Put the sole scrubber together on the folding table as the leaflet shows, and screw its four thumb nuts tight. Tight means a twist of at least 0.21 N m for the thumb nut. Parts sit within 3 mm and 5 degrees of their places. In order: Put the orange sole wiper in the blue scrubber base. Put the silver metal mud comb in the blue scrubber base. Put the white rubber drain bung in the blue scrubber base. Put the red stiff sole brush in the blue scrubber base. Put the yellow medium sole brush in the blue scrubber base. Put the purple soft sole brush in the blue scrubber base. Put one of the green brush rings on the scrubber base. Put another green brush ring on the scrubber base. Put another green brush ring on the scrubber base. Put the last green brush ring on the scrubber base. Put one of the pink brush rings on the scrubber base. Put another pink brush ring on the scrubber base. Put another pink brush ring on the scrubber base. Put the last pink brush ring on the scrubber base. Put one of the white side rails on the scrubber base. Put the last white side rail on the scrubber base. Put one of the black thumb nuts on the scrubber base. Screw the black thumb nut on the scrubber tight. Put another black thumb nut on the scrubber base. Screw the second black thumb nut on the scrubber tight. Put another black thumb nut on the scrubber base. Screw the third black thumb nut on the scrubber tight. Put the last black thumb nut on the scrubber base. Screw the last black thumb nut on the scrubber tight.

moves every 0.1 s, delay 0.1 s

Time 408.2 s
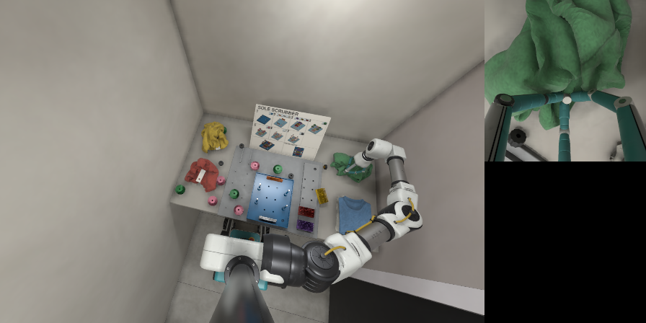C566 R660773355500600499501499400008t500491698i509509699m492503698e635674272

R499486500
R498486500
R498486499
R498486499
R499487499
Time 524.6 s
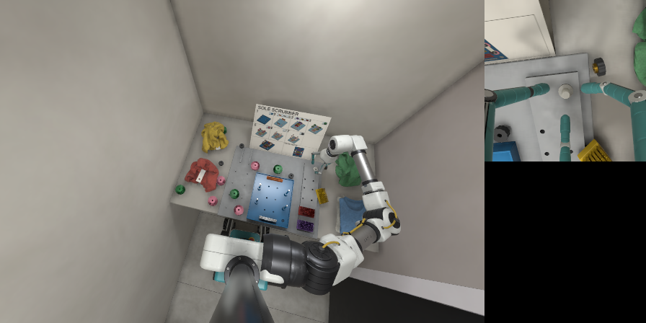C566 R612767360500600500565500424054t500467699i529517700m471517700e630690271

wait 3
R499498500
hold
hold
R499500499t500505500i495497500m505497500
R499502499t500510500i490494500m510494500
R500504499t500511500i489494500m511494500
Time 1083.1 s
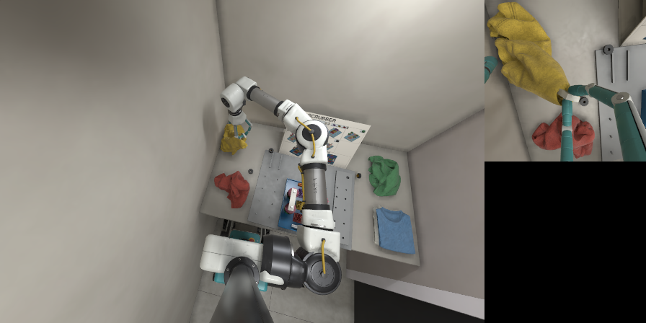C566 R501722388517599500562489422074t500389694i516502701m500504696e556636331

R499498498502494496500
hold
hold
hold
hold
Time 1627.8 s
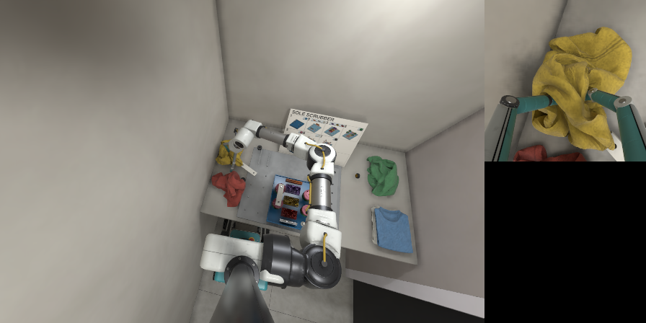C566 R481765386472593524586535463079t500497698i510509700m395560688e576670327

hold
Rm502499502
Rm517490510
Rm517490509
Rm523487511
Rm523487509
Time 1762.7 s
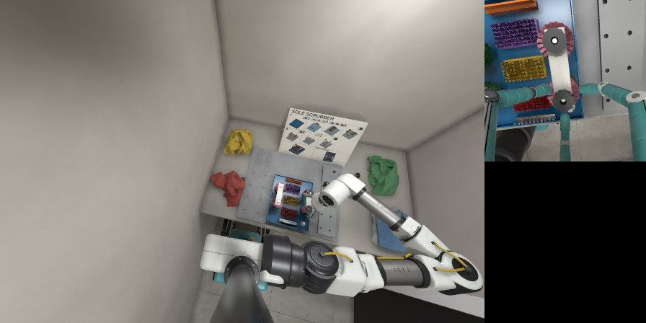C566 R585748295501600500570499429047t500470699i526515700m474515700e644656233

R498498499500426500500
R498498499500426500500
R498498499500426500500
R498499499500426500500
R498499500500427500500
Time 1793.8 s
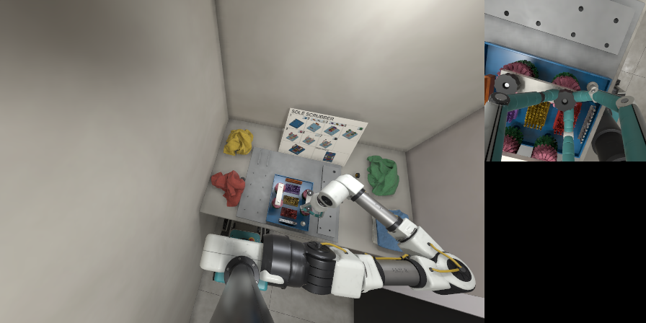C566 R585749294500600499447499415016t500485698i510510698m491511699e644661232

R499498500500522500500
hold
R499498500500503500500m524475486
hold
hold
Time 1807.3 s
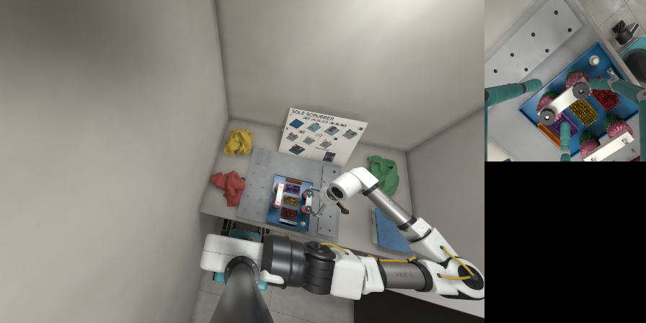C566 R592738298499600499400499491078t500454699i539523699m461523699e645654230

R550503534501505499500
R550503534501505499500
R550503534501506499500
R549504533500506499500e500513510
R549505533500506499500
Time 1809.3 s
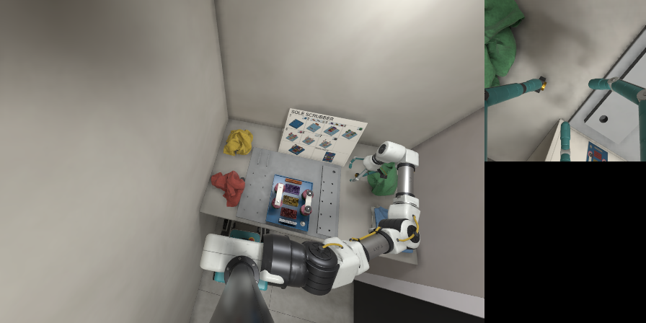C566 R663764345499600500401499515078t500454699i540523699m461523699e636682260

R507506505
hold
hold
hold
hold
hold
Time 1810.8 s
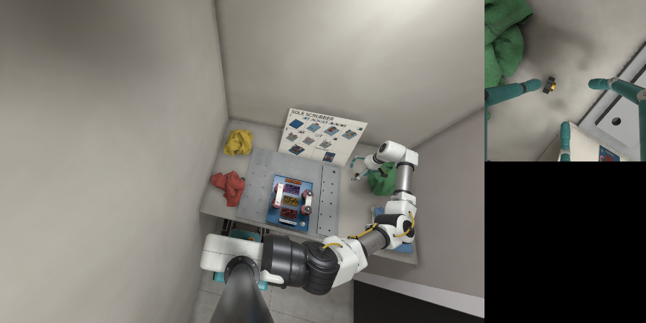C566 R667767347499600500401499515078t500454699i540523699m461523699e634683265

R505510502500493499500
R504512502500494499500
R503512501500495499500
R501510500
R499509500
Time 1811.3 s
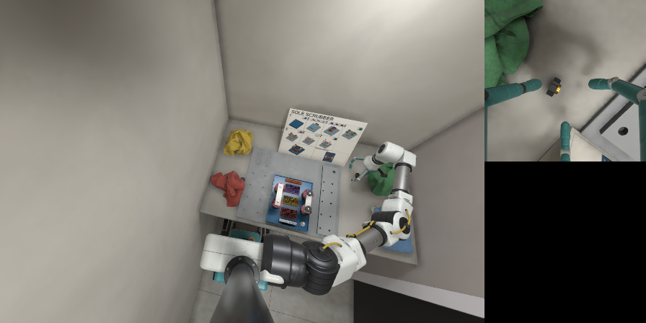C566 R669773348499600499400499507078t500454699i540523699m461523699e633685268

R498507500
R498505499
R498502498
hold
hold
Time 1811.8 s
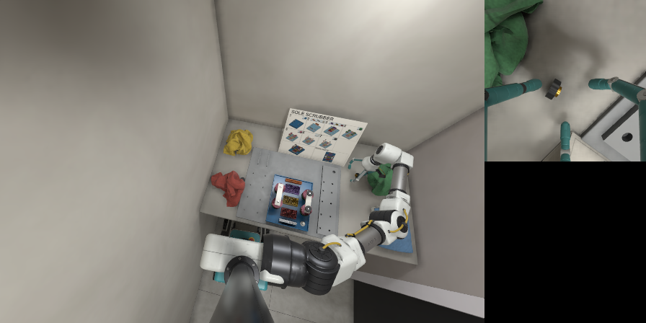C566 R669775348500600499400500507078t500454699i540523699m461523699e632686268

hold
Rt500510500
hold
Rt500510500
Rt500509500
Rt500509500
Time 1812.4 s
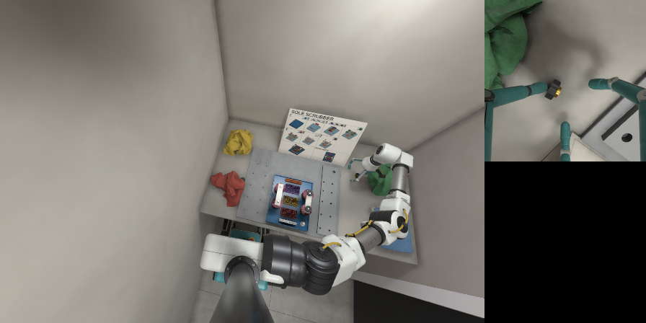C566 R669775348500600499400500507071t500465700i540523699m461523699e632686268

hold
hold
hold
hold
hold
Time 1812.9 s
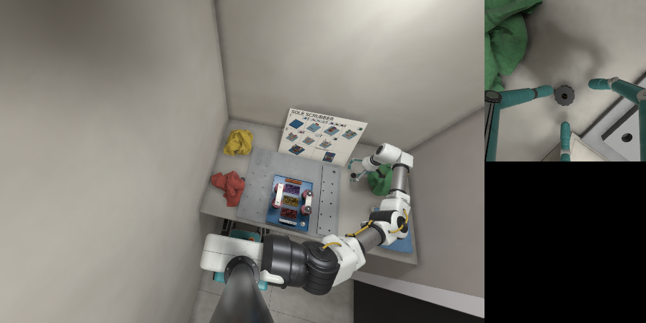C566 R669775348500600499400500507066t500473699i540523699m461523699e632686268

hold
R496500499t500496500i498499500m502499500
R493502499i493496500m506496500
R493504499t500497500i490494500m510494500
R494505499i490494500m510494500
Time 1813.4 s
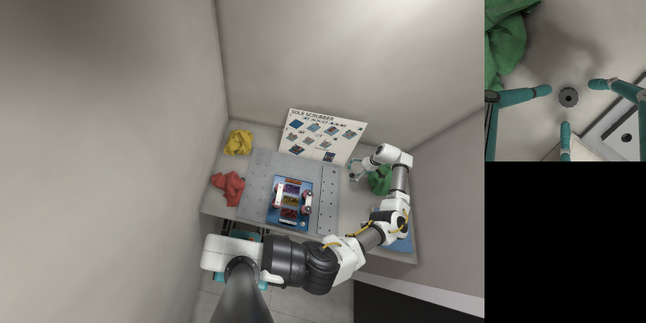C566 R668776348500600499400500507063t500469700i536521700m464521699e632687268

R497506499t500503499i498499499m502499500
R498506498t500510498i491495498m509495498
R499504498t500499500i498499500m503498500
Rt500503499i491495499m509495499
Rt500494501i501501501m498501501
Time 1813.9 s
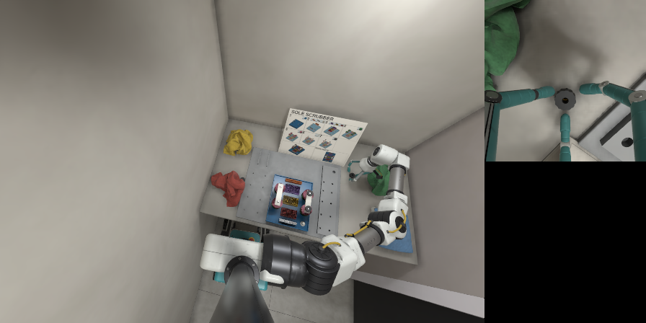C566 R667779348500600499400500507044t500473699i526515699m475514698e632688268

R498499499m498501501
hold
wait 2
Rt500502500i498499500m502499500
Rt500508500i493496500m507496500
Rt500511500i490494500m510494500
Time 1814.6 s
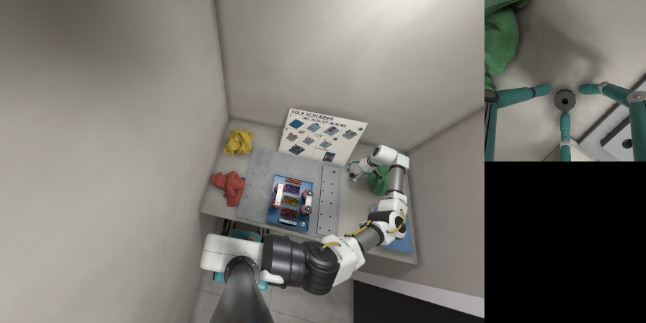C566 R667779348500600499400500507046t500471699i525515699m475515699e632688268

Rt500511500i490494500m510494500
Rt500501500i499499500m501499500
Rt500505498i493495497m508495497
R499498499t500513495i483490493m518490493
Rt500520492i475486489m525486489
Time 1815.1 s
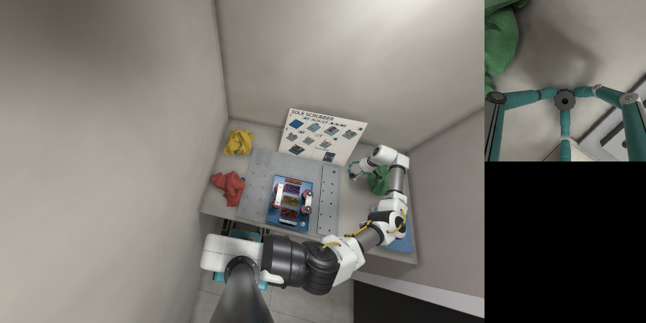C566 R667779348500600499400500507027t500480699i517510699m483510699e632688268

Rt500519493i476486490
Rt500518494m523485490
hold
hold
R498490499500496500500
R498481500500493500500
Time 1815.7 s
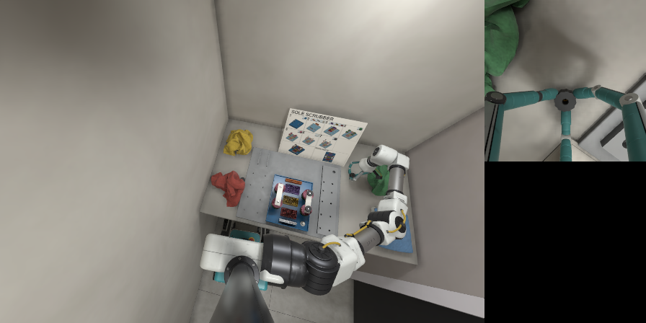C566 R667779348500600499400500507024t500482698i516510698m484510699e632688268

R498470500500488500500
R497464499500484500500
R493465497500480500500
R489469496500477500500
R485475496500475501500i477485490m522484490
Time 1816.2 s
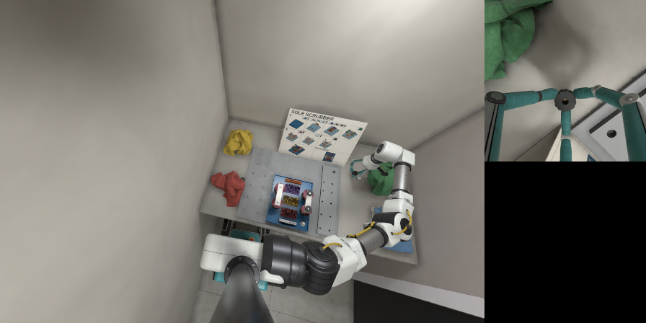C566 R666768348500600499401500487024t500482698i516510698m484510699e635683265

R484478496500475501500
R483480496500475501500
R483480496500475500500
R483480495500475500500
R483480495500474500500
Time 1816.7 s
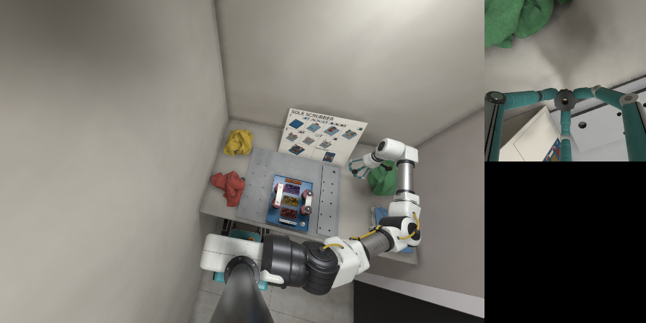C566 R661760347500600499411500454024t500482698i516510698m484510699e637680261

R483480495500475501500
R483480496500475501500
R483480495500475500500
R483480495500475500500t500517495i478484490m522483490
R483480494500475500500
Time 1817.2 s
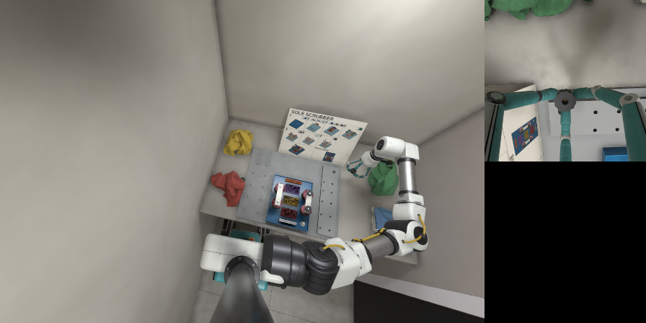C566 R655752346500600499433499426024t500482698i516510698m484510699e639676258

R483481495500474500500
R483481495500474500500
R483480496500475500500
R482480496500475501500
R481481497500475501500
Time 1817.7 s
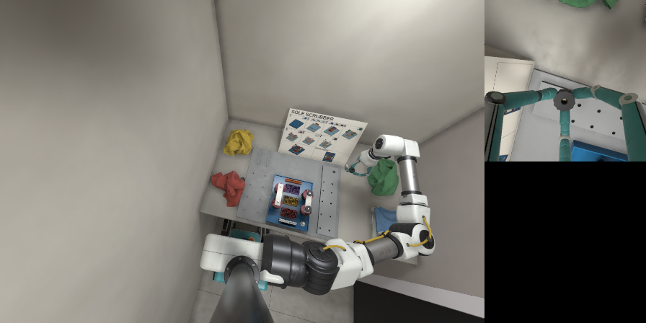C566 R649745345500600500463500407024t500481698i515509698m484509699e640673255

R478484496499475500500
R476487495500475500500
R472490493500475500500
R471491493500475500500t500519494i479485491m522485490
R469492493500475500500
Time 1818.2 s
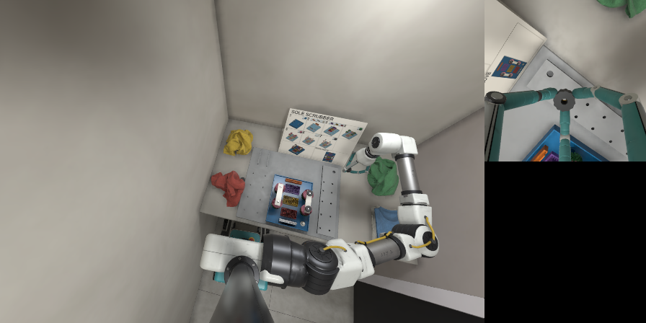C566 R641740344500600499494499400024t500481698i515509698m484509699e640672254

R469492493500475500500
R469493493500474500500
R469493492500474501500
R469494493499475501500
R469494493499475501500i480484491m522484490
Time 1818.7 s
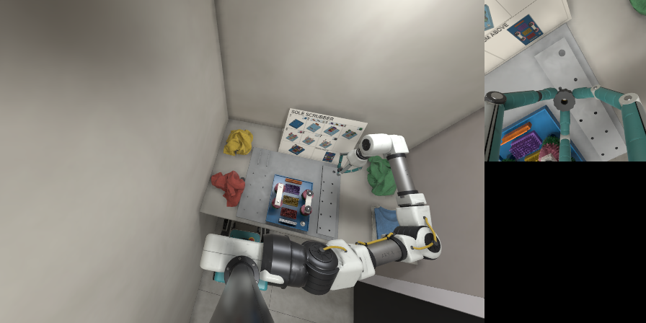C566 R629737342501600500530500404024t500481698i515509698m484509698e641671253

R469493493500475500500
R470493493500475500500
R469492493500475500500
R469493493500475500500
R469493494500474500500
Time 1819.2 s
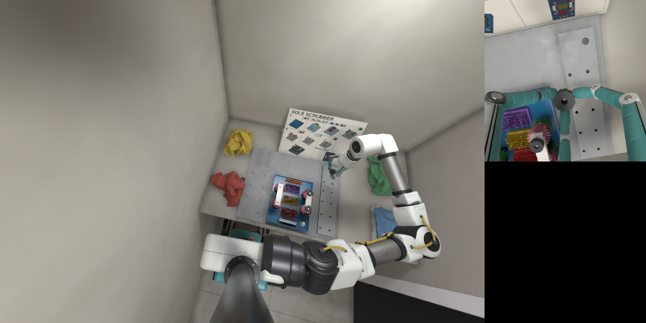C566 R616735340501600500564499423024t500481698i516509698m484509698e641672255

R469493493500474500500
R469493493500475501500
R469494493500475501500
R469494493500475500500
R469494493500475500500
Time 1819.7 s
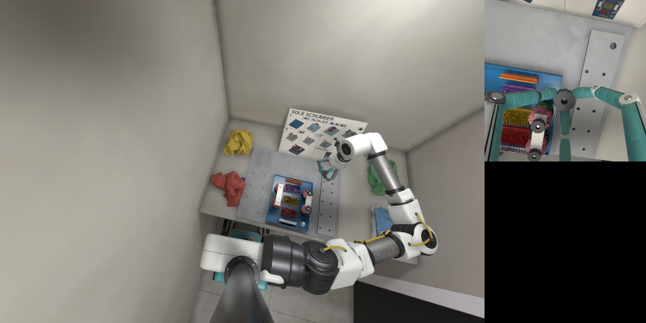C566 R605733338501600500585500447024t500481698i516509698m484509698e640673256

R471495493500475500500
R473497493500475500500
R475499494500475500500
R476500495500475500500
R476500495499474500500
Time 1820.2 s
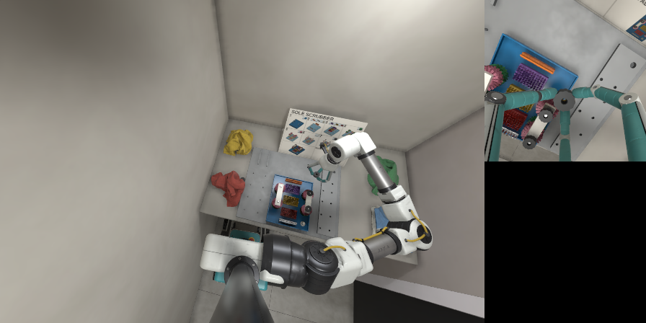C566 R592732335501600501599499483024t500481698i516509698m484509698e639675261

R476501495499475500500
R476501494500475500500
R476501495500475500500
R477500495500475500500
R478500495500474500500i480484491m521483490
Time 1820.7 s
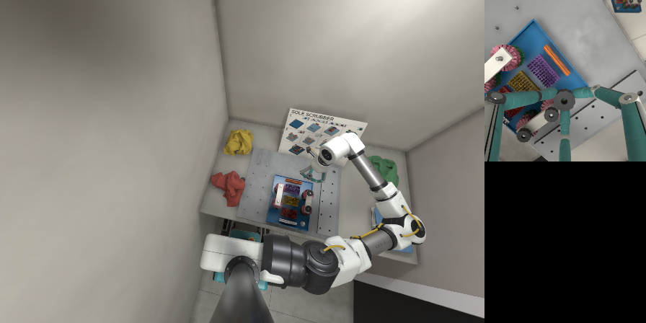C566 R583733334501600500598499518024t500481698i516509698m484509698e637677265

R478500495500475500500
R478500494500475500500
R477499494500475500500
R477500494500475500500
R477500494500474500500
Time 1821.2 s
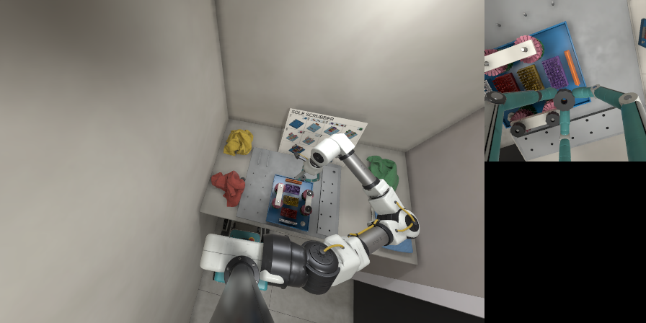C566 R574733332501600501586499552024t500480698i516509698m484509698e635679270

R477500494500475500500
R476500495500475500500
R478500495500476500500
R483500496500482500500
hold
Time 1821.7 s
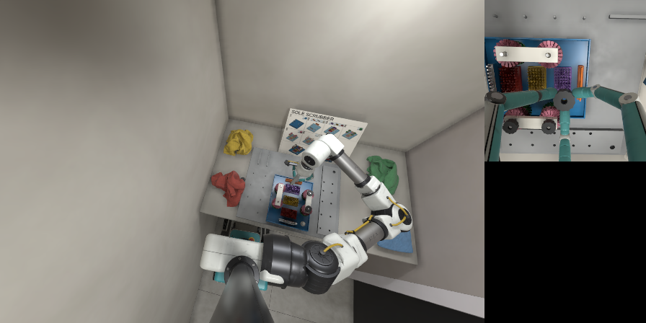C566 R565734329501600501563499578024t500480698i516509698m484509698e632681275

hold
hold
hold
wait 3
R498500499
hold
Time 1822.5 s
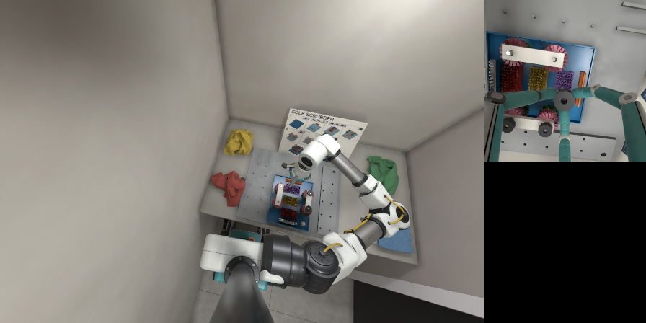C566 R564734329500600501558499581024t500480698i516509698m484509698e632681275

hold
hold
R492500498500492500500e502493503
R485500497500484500500
R481501496500478500500i480483491m520483491
R481502495500476500500
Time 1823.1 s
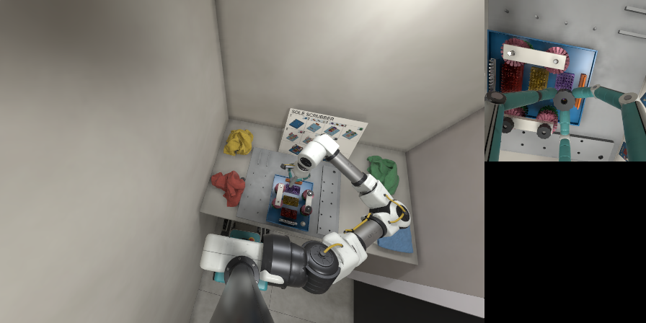C566 R562734329500600501553499585024t500480698i516509698m484509698e632679276

R484504494500475500500
R487505494500475500500
R488506495500474500500
R489507496500475500500
R489508496500475500500
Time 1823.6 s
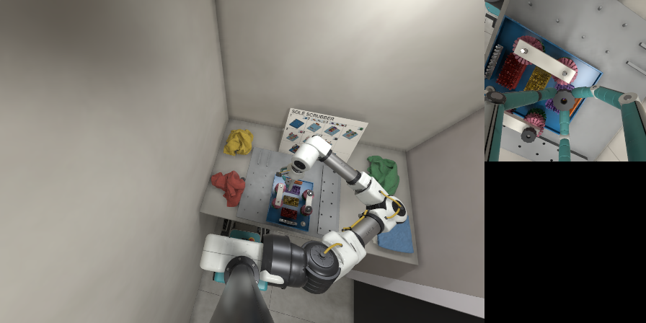C566 R555736326500600501517499599024t500480699i516508698m484508698e630680280

R489508496500475500500
R489507495500475500500
R488507495500475500500
R489507495500477500500
R491508496500479500500
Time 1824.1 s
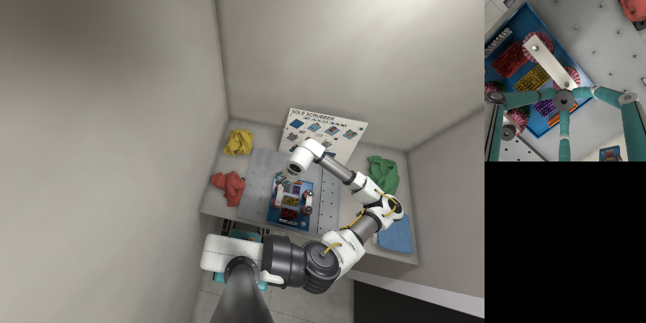C566 R552739324500600501486499599024t500480699i516508698m484508698e629681282

R494510497500482500500
R496511498500485500500
R498510498500488500500
R498508499500491500500
R499505499
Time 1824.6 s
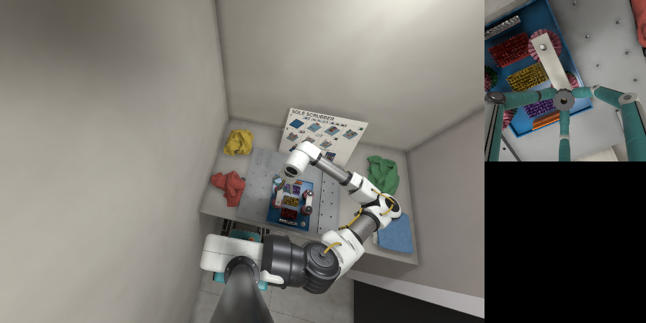C566 R550743323499600501461499592024t500480699i516508698m484508698e628682282

hold
hold
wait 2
R498498501
R497498502i481484491m519483491
hold
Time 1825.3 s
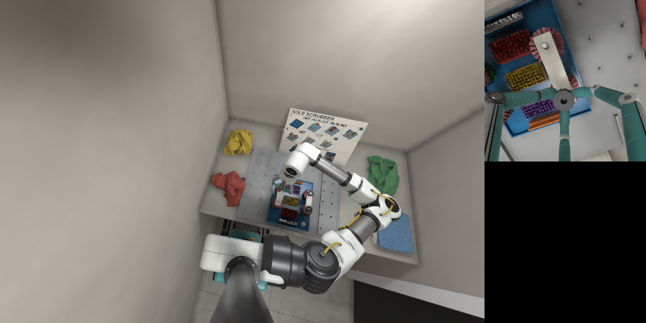C566 R550745323499600501457499590024t500480699i516508698m484508698e628683282

hold
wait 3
R499499500
R500500500
R499501500
R499502499
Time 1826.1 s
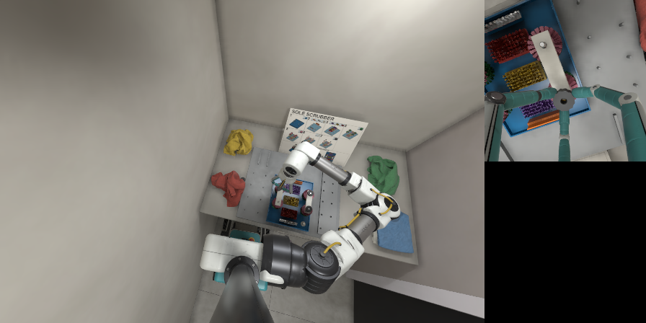C566 R550745324499600501457499590024t500480699i516508698m484508698e628683282

R498503499
R499503499
R499503499
Rt500520493i482483492
hold
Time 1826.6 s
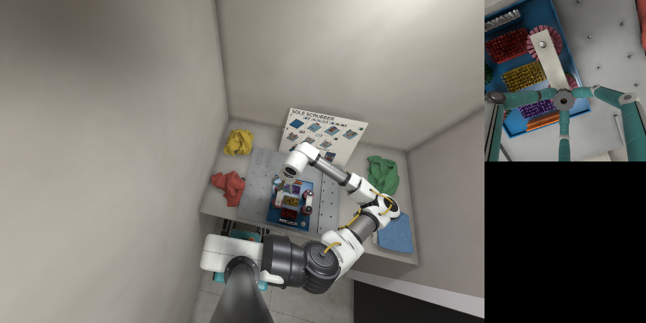C566 R550746324499600501457499590023t500481698i515507698m484507698e628684282

hold
R499500499
R499501499
R499503499
R498503499
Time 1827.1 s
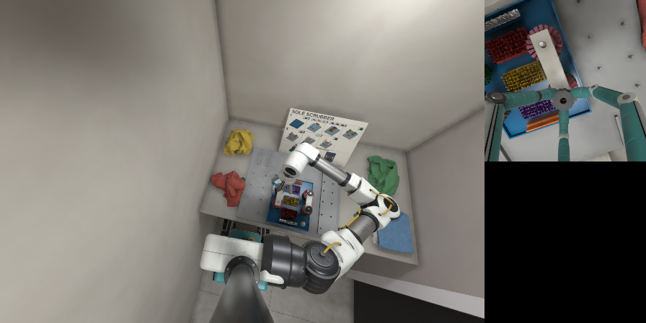C566 R550747324499600501457499590021t500481698i514506698m485506698e628684282

Rm518486492
hold
hold
hold
R499499499500521500500
